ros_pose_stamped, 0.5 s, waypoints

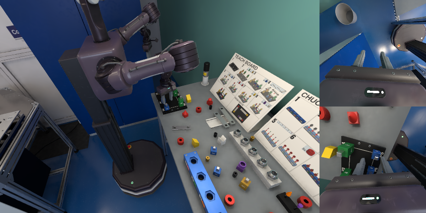R 331 -55 87, 0 1 -100, -93 -37 0, 46. L 323 533 142, -1 0 -100, -43 -90 0, 46. Base. Camera 180 -795 707, 10 74 -66, 97 -22 -11
right_pose: {position: {x: 0.3314, y: -0.0546, z: 0.0869}, orientation: {x: -0.827, y: 0.562, z: 0.002, w: 0.002}}
right_gripper: {position: 0.0462}
left_pose: {position: {x: 0.3225, y: 0.5333, z: 0.1424}, orientation: {x: 0.975, y: -0.222, z: -0.005, w: 0.001}}
left_gripper: {position: 0.0456}
base: {forward: 0.0000, left: 0.0000, turn_left: 0.000}

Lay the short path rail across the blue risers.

right_pose: {position: {x: 0.3496, y: -0.1640, z: 0.0725}, orientation: {x: -0.949, y: 0.316, z: 0.002, w: 0.000}}
left_pose: {position: {x: 0.3225, y: 0.5333, z: 0.1423}, orientation: {x: 0.975, y: -0.223, z: -0.005, w: 0.001}}
base: {forward: 0.0000, left: -0.0001, turn_left: 0.000}
